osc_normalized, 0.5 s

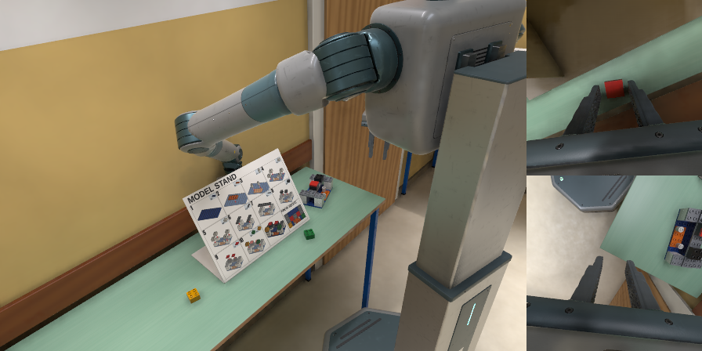R 362 -200 209, 0 0 -100, 83 56 0, 39. L 600 292 21, 0 0 -100, 6 100 0, 48. Base. Camera -449 701 853, 76 -39 -52, -49 -87 -8

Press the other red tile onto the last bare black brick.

[0.000, 0.000, 0.000, 0.000, 0.000, 0.000, 0.39, 0.004, -0.003, -0.032, 0.000, 0.000, 0.000, 0.25, 0.000, 0.000, 0.000]
